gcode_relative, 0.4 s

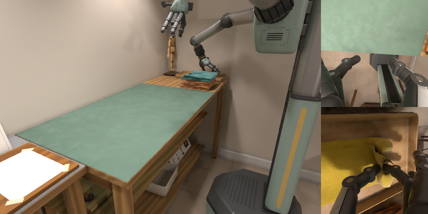R 484 -528 855, -41 -15 -90, -91 6 40, 0, tips 0 4 142, 23 80 145, 0 21 144, -23 78 145. L 448 220 1193, 14 0 -99, 0 -100 0, 55, tips 0 37 145, 23 -103 129, 0 -36 147, -23 -102 129. Base. Camera 43 1107 1207, 46 -81 -36, -87 -49 -1

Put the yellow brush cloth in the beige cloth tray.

T1 G91 G1 X-4.8 Y-1.1 Z-4.8 A-0.2 B-4.2 C0.5 S0.0
T2 G91 G1 X0.3 Y0.2 Z-0.2 A0.0 B0.0 C0.0 S55.7
